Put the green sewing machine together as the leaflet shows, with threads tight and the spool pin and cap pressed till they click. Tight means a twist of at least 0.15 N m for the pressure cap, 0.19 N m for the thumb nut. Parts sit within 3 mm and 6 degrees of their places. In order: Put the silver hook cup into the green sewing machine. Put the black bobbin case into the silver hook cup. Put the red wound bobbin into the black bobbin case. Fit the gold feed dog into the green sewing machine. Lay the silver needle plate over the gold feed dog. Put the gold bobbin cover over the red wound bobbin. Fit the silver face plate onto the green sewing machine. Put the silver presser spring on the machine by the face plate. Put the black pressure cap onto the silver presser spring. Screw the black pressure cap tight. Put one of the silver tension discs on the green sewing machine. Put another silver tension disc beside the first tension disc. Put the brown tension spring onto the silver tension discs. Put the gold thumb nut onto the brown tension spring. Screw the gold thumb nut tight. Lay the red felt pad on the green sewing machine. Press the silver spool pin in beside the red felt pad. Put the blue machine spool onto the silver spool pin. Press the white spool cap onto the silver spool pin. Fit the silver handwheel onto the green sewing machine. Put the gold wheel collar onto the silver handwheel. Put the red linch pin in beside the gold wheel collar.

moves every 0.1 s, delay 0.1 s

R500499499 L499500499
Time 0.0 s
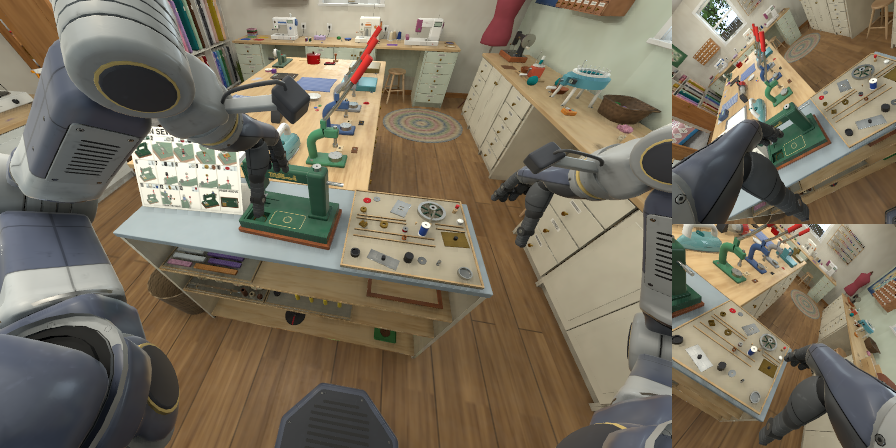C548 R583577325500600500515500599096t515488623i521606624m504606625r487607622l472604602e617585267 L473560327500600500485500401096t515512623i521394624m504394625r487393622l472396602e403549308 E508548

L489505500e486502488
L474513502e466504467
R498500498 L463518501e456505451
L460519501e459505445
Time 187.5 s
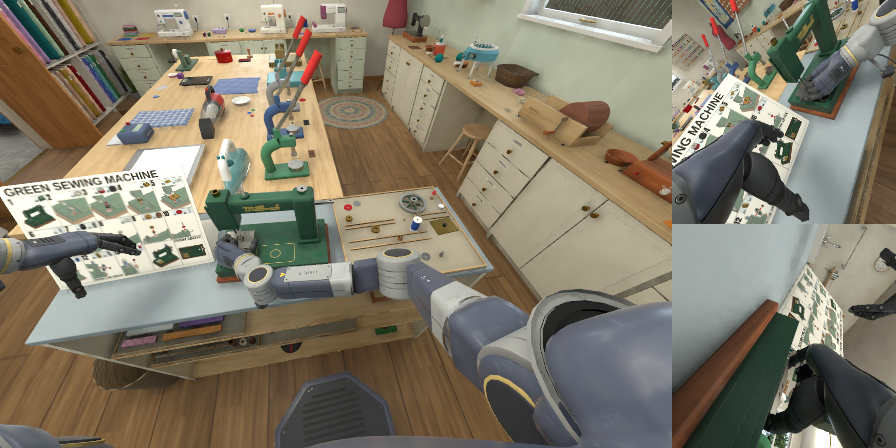C549 R428639351492535593400498492052t516501625i515592626m506545563r490543556l478541551e535609308 L374613312500600500455500411096t515512623i521394624m504394625r487393622l472396602e384599228 E489550

R501500500
R501501501
R501502500
hold
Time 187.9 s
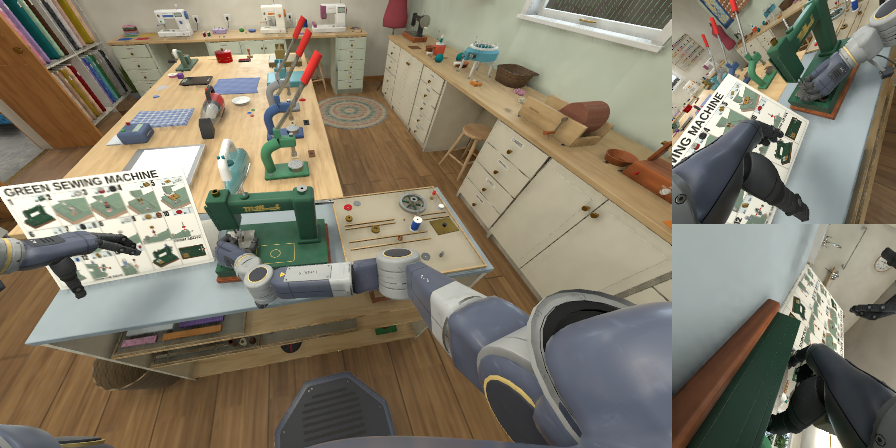C549 R428640351492535593400498492052t515501625i515592626m506545563r490543556l478541551e535609308 L374613312500600500455500411096t515512623i521394624m504394625r487393622l472396602e384599228 E489550

R502500499
hold
hold
R501499499
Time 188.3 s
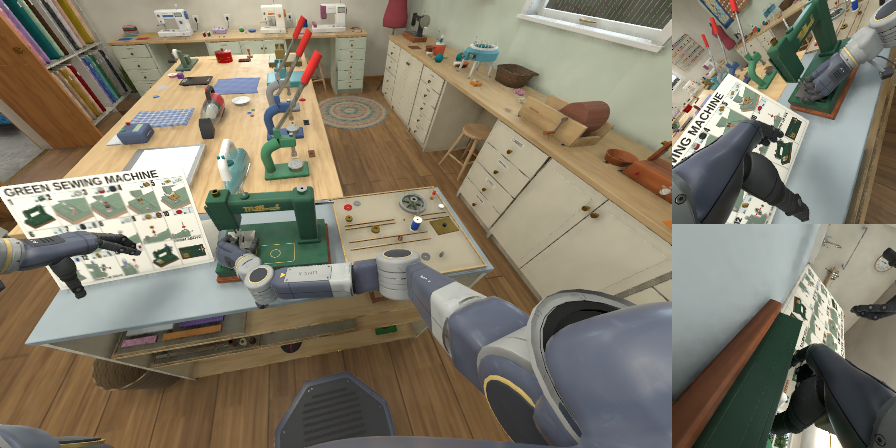C549 R428640351492535593400498492052t514501625i515592626m506545563r490543556l478541551e535609308 L374613312500600500455500411096t515512623i521394624m504394625r487393622l472396602e384599228 E489550

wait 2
R500499499
R499499499
R500500499
R501501499
Rt502522500
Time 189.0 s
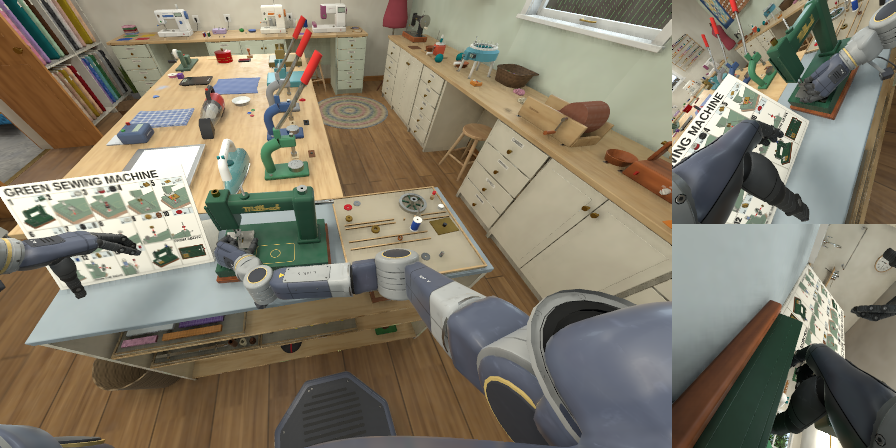C549 R428640351492535593400498492052t514501625i515592626m506545563r490543556l478541551e535609308 L374613312500600500455500411096t515512623i521394624m504394625r487393622l472396602e384599228 E489550

hold
hold
Rt501511501i500489501
Rt499500500i500499500
Rt500498500i500501500
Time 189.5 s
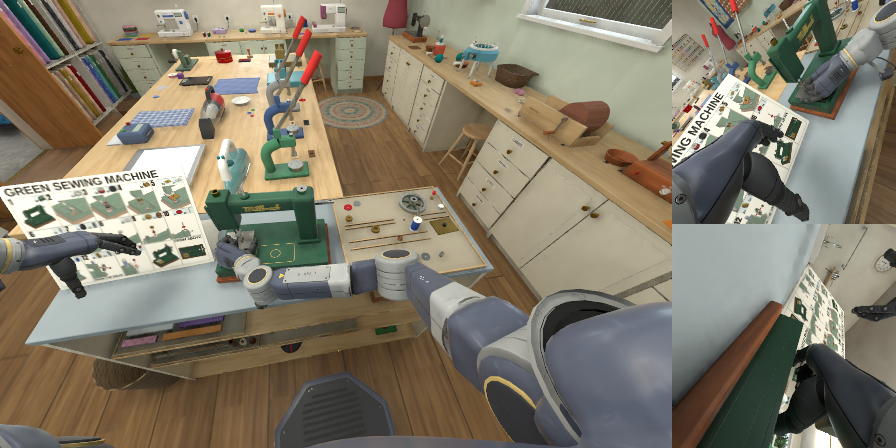C549 R428641351492535593400498492052t513501625i515592626m506545563r490543556l478541551e535609308 L374613312500600500455500411096t515512623i521394624m504394625r487393622l472396602e384599228 E489550

Rt500497500i500503500
Rt501497500i500503500
hold
Rt501498500i500502500
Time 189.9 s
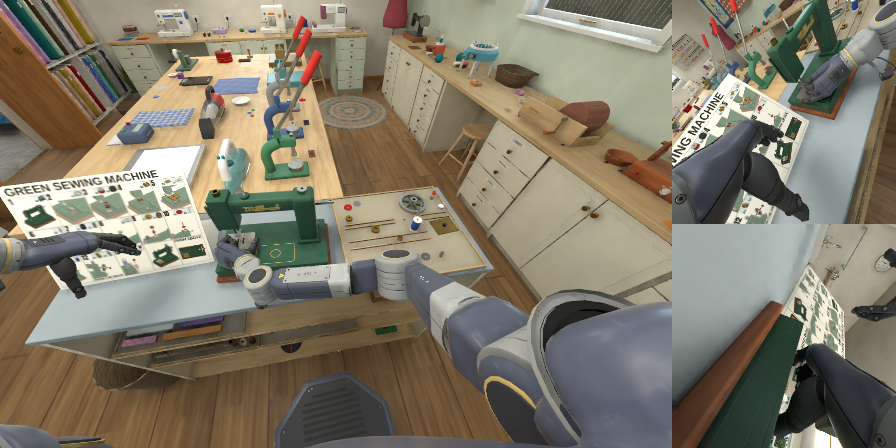C549 R428641351492535593400498492058t513497624i515596626m506545563r490543556l478541551e535609308 L374613312500600500455500411096t515512623i521394624m504394625r487393622l472396602e384599228 E489550

Ri500501500
hold
R502498499t502499500
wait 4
R502499501
R503499502t501500500
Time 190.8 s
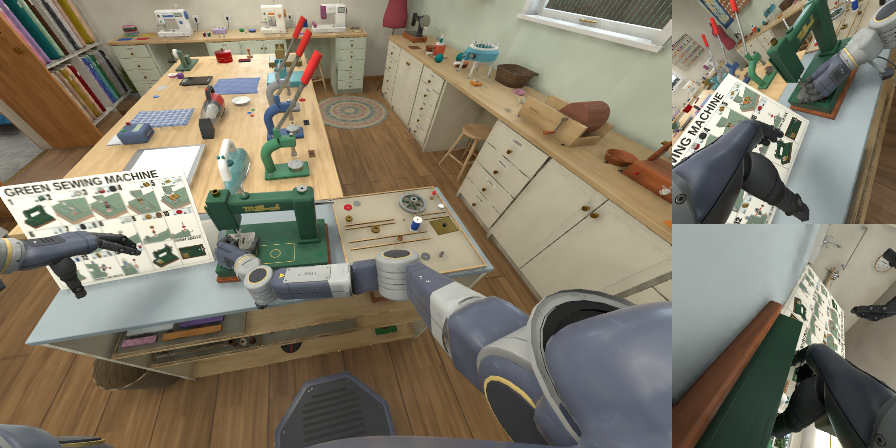C549 R428640351492535593400498492060t514496624i515597626m506545563r490543556l478541551e535609308 L374613312500600500455500411096t515512623i521394624m504394625r487393622l472396602e384599228 E489550

R504499502
hold
R503500499
R503500499
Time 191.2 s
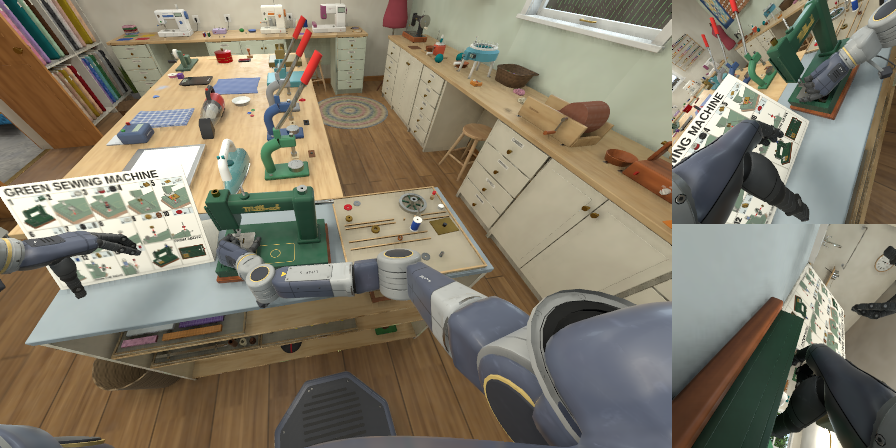C549 R429640352492535593400498492060t514496624i515597625m506545563r490543556l478541551e536609308 L374613312500600500455500411096t515512623i521394624m504394625r487393622l472396602e384599228 E489550

hold
Ri501498501
hold
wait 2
R501495496i500497500
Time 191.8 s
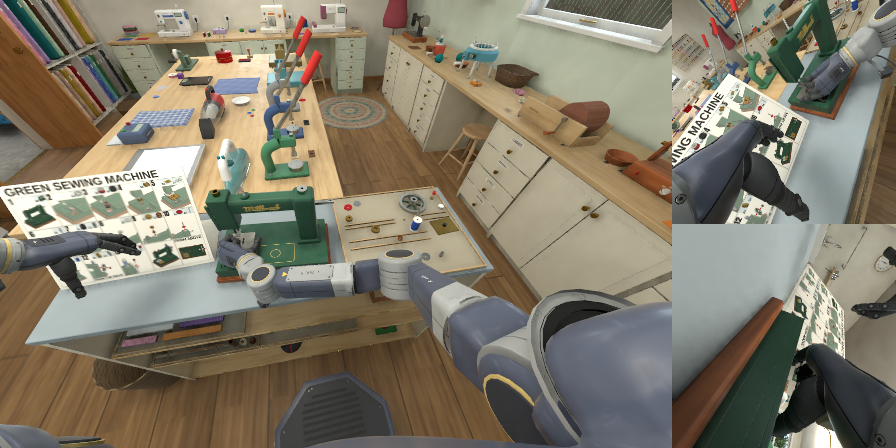C549 R429640352492535593400498492060t514496624i515598626m506545563r490543556l478541551e536609308 L374613312500600500455500411096t515512623i521394624m504394625r487393622l472396602e384599229 E489550

R499492494
R499494496t499500500
R500497497t500499500i500502500m500499505r500498504l500500503
Ri500503500m500500506r500499504l500499503
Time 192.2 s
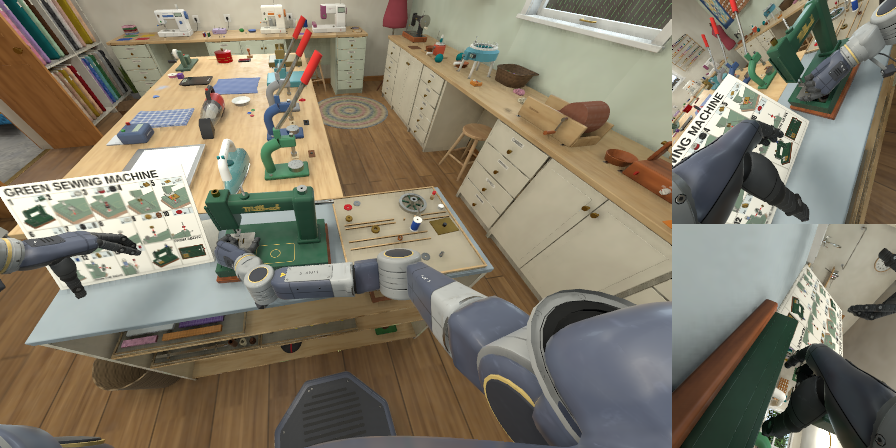C549 R428639351492535593400498492059t514496624i515595626m506544563r490543556l478541551e536609308 L374613312500600500455500411096t515512623i521394624m504394625r487393622l472396602e384599228 E489550

Rm500500506r500498507l501498506
Rt501504500i500497500m500500507r500499507l501498506
R502499497498500499500t501512500i500490500r500499506
R502498494496500499500i500490499
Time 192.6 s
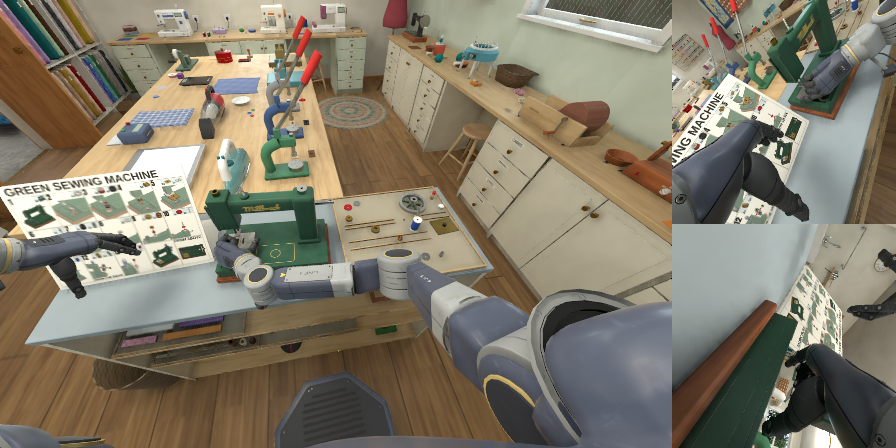C549 R428638350492536593400498492057t514498625i515595626m506544572r490540564l479539558e536609308 L374613312500600500455500411096t515512623i521394624m504394625r487393622l472396602e384599228 E489550

R502497491494499499500t500511500i500491499l500500501
R502498489492499499500t500511500i500490500
R502498489491499499500t500511500i500488500
R501498490491499499500t500509500i500495500
